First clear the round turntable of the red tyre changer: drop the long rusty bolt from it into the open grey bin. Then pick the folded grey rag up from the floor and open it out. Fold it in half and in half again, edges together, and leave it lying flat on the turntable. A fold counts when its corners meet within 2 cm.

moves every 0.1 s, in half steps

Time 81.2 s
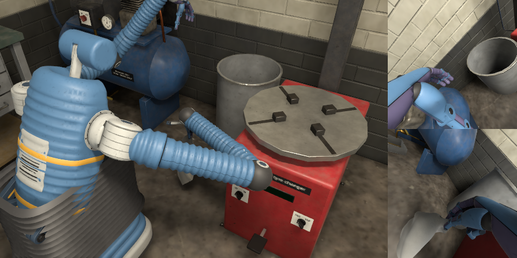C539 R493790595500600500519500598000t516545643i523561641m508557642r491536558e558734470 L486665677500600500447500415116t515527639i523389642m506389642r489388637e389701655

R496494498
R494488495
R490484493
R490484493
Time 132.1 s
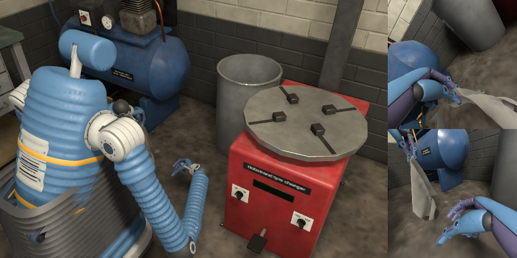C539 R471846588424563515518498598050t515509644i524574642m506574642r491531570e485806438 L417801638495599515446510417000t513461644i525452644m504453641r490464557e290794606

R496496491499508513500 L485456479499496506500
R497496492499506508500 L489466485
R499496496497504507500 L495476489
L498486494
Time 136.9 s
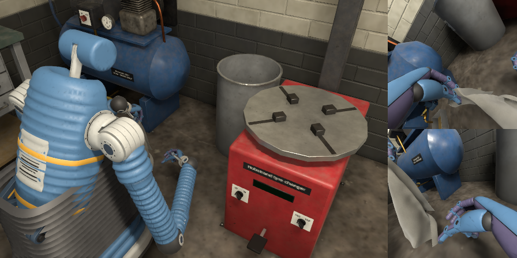C539 R455844611419552526530500595038t514515644i524568642m506568642r491531571e471814454 L415795635493599515447509416000t513461644i525452644m504453641r490464557e292794607

R455494557501506504500
R457496561501506504500
R461496563502508503500
R460494561502508503500e476506549
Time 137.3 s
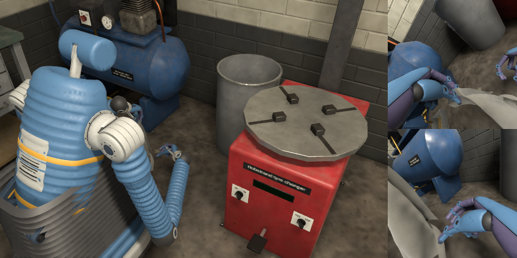C539 R447843624418549530535500594038t514515644i524568642m506568642r491531571e464817465 L415795635493599515447509416000t513461644i525452644m504453641r490464557e292794607

R466492552e502500543
R475494543501504502500e506498535
R479496532501504502500e504500526
R482494523501504502500e504500519
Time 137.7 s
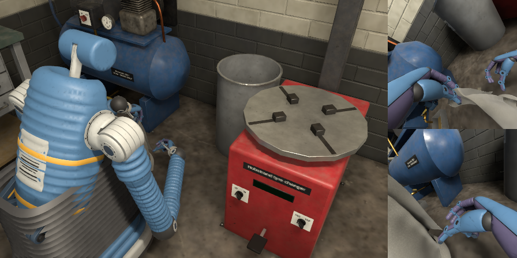C539 R441843634419548533538500593038t514515644i524568642m506568642r491531571e464817473 L415795635493599515447509416000t513461644i525452644m504453641r490464557e292793607

R491496511e505498511
R498496504
hold
hold
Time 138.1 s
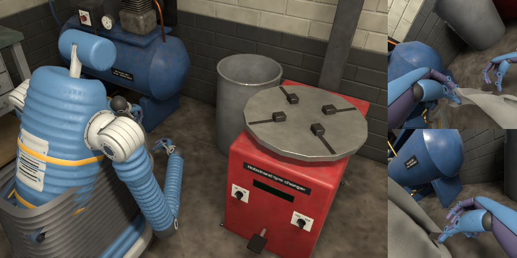C539 R440842635419548534539500592038t514515644i524568642m506568642r491531571e465816474 L415795635493599515447509416000t513461644i525452644m504453641r490464557e292793607

hold
R500496500
hold
hold
R482502506500502500500t500502500i500499500m500498500e506500505
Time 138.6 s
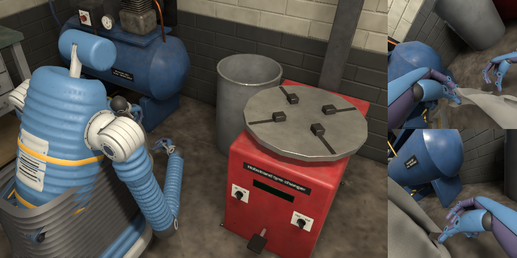C539 R439842636419548534539500592038t514515644i524568642m506568642r491531571e465816474 L415795635493599515447509416000t513461644i525452644m504453641r490464557e292793607

R464506511500506500500t501503500m500499500e506500508
R456510515500506500500t501513501i499494499m500494498r500501497e491502509
R458510513500506500500t500501500i500498500m500499500r500500499e487502509
R458512513500506500500t500507500i500497499m500496499r500500499e493500510
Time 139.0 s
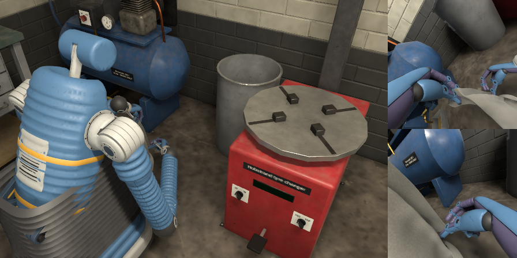C539 R431845639420548537543500590027t515522645i523564642m506564641r491532569e464817476 L415795635493599515447509416000t513461644i525452644m504453641r490464557e292793607

R461512511500506500500t500495499i501501500m500502501r500500502e499500508
R476504508500504500500i500501501m500501501r500500501e499500506
Rt500495500i500501501e500500503
R500496500
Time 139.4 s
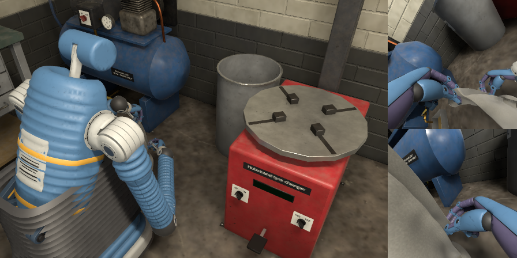C539 R427847641421548539545500589031t515519644i524565642m506565642r491532570e464817477 L415795635493599515447509416000t513461644i525452644m504453641r490464557e292793607

hold
hold
hold
hold
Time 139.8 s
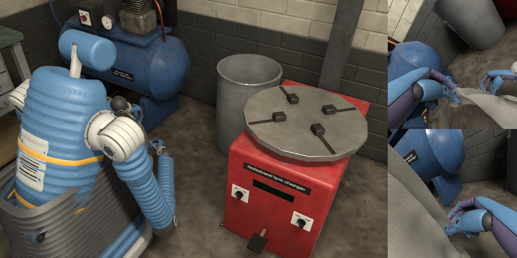C539 R427847641421548539545500589032t515518645i524565642m506565642r491532570e464817477 L415795635493599515447509416000t513461644i525452644m504453641r490464557e292793607

hold
Rt500502500i500497500m500497500
Rt500505500i500495500m500495500
Ri500495500m500495500
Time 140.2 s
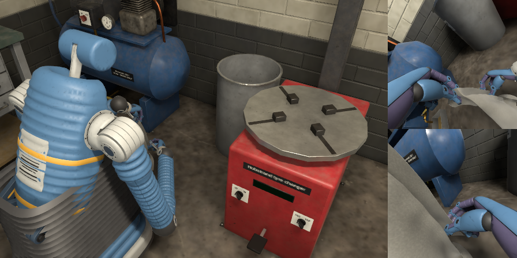C539 R427847641421548539545500589026t515521645i524561642m506561642r491532570e464817477 L415795635493599515447509416000t513461644i525452644m504453641r490464557e292793607

Rt500505500i500495500m500494500
Rt500504500i500495500m500495500
Rt500504500i500495500m500494500
Rt500504500i500495500m500494500
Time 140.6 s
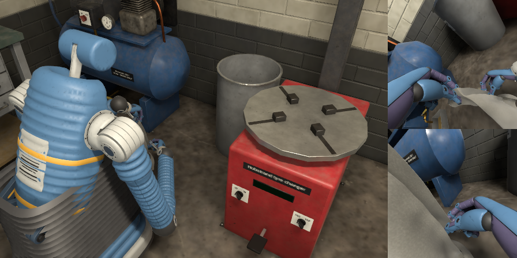C539 R427847641421548539545500589015t515526645i524555642m506555642r491532570e464817477 L415795635493599515447509416000t513461644i525452644m504453641r490464557e292793607

Rt500504500i500495500m500494500
Rt500504500i500495500m500494500
Ri500495500m500494500
Rt500503500i500495500m500494500
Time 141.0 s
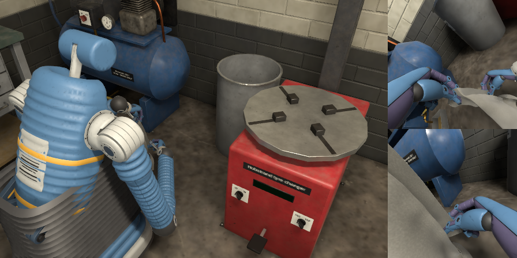C539 R427847641421548539545500589004t515530645i524549642m506547643r491532570e464817477 L415795635493599515447509416000t513461644i525452644m504453641r490464557e292793607

Rt500503499i500495499m500494499
Ri500494499m500495499
Rt500504499i500494500
Rt499500500
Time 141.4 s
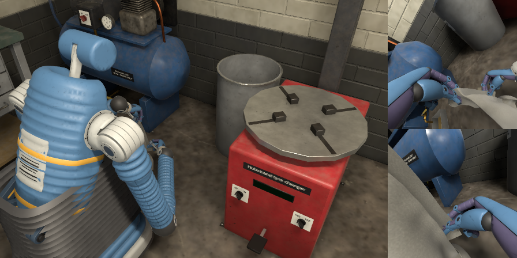C539 R427847641421548539545500589001t515529644i525545643m506545643r491532570e464817477 L415795635493599515447509416000t513461644i525452644m504453641r490464557e292793607

Rt500513499i498495497m499493496r500500499
Rt502530496i495489493m499486491r500500496
Rt503546490i493483489m498480486
Rt503546489i494482489m497479486r500500496
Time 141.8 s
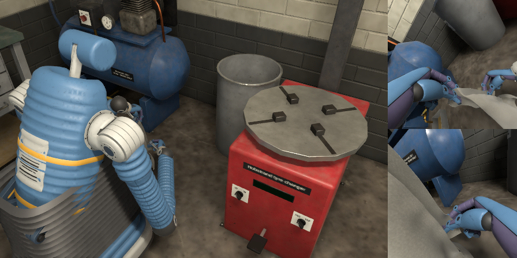C539 R427847641421548539545500589000t517532644i525543642m508545643r491532567e464817477 L415795635493599515447509416000t513461644i525452644m504453641r490464557e292793607

Ri494482490r500501496
Rt502545489m497478486
Ri494480489r500501497
Rr500501497
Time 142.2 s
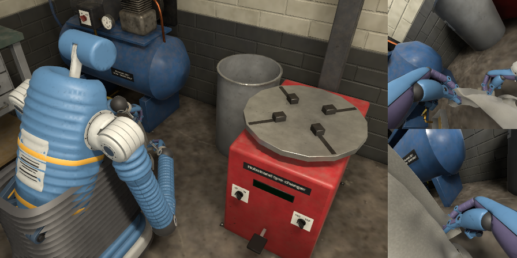C539 R427847641421548539545500589000t516534644i523544642m506544643r491533563e464817477 L415795635493599515447509416000t513461644i525452644m504453641r490464557e292793607

Rr500501497
Rr500501497
Ri493481490m498478486r500501497
Rr500501498
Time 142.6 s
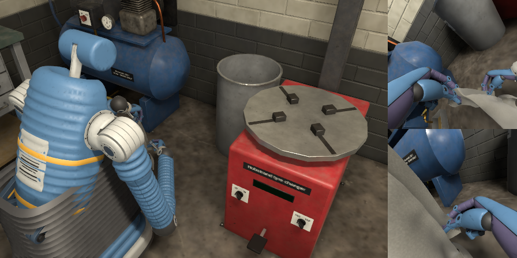C539 R427847641421548539545500589000t516534644i525544642m506544643r491534559e464817477 L415795635493599515447509416000t513461644i525452644m504453641r490464557e292793607

Rr500502498
hold
hold
hold
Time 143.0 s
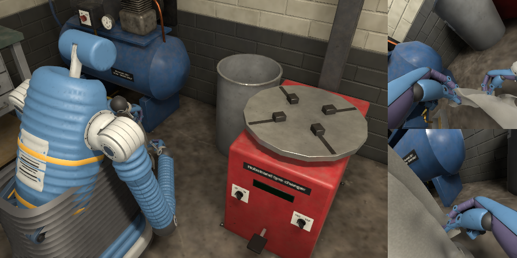C539 R427847641421548539545500589000t516534644i525543642m506544643r491536557e464817477 L415795635493599515447509416000t513461644i525452644m504453641r490464557e292793607

hold
hold
hold
hold
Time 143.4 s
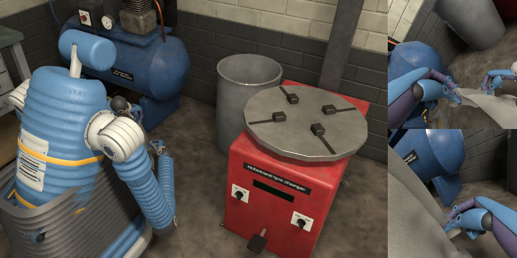C539 R427847641421548539545500589000t516534644i525543642m506544643r491536557e464817477 L415795635493599515447509416000t513461644i525452644m504453641r490464557e292793607

hold
hold
hold
hold
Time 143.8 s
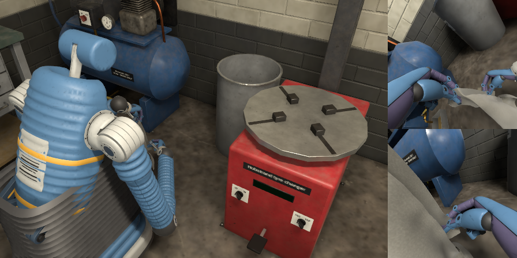C539 R427847641421548539545500589000t516534644i525543642m506544643r491536557e464817477 L415795635493599515447509416000t513461644i525452644m504453641r490464557e292793607

hold
hold
hold
hold
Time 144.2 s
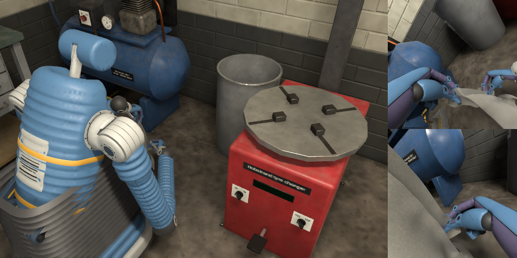C539 R427847641421548539545500589000t516534644i525543642m506544643r491536557e464817477 L415795635493599515447509416000t513461644i525452644m504453641r490464557e292793607

hold
hold
hold
hold
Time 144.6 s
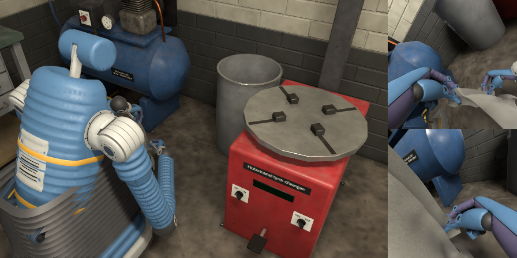C539 R427847641421548539545500589000t516534644i525543642m506544643r491536557e464817477 L415795635493599515447509416000t513461644i525452644m504453641r490464557e292793607

hold
hold
hold
hold
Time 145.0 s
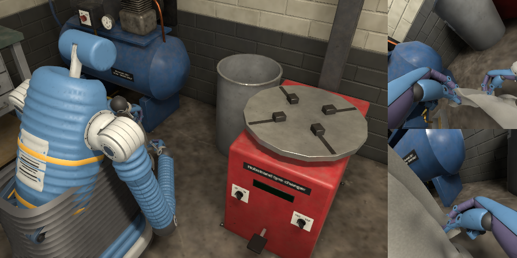C539 R427847641421548539545500589000t516534644i525543642m506544643r491536557e464817477 L415795635493599515447509416000t513461644i525452644m504453641r490464557e292793607

hold
hold
hold
hold
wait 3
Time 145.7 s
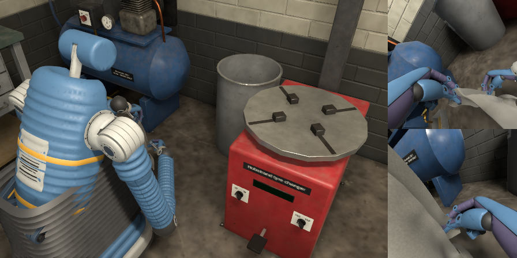C539 R427847641421548539545500589000t516534644i525543642m506544643r491536557e464817477 L415795635493599515447509416000t513461644i525452644m504453641r490464557e292793607

hold
hold
hold
hold
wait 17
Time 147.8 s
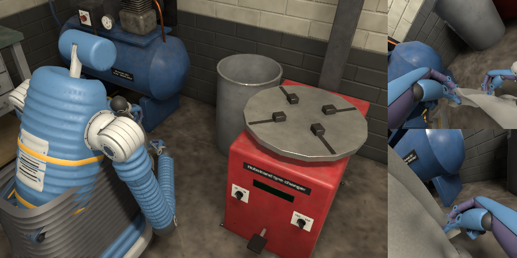C539 R427847641421548539545500589000t516534644i525543642m506544643r491536557e464817477 L415795635493599515447509416000t513461644i525452644m504453641r490464557e292793607

hold
R510496493499502496500 L502496499
R521494488497502492500 L503496498
R525490484496502491500 L505496496
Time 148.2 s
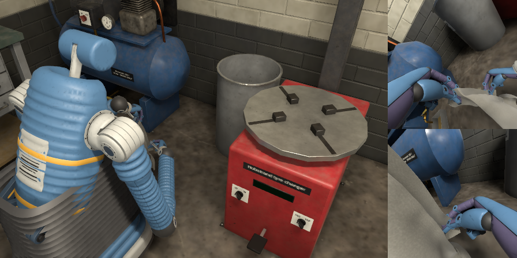C539 R429847639423551539545500589000t516534644i525543642m506544643r491536557e464817476 L416795635493599515447509416000t513461644i525452644m504453641r490464557e293794607

R528488480496502488500 L506498495500500497500
R531488475495502486500 L506498495
R534486473495502486500 L505496494499500498500
R539484472494504485500 L505496494499500498500
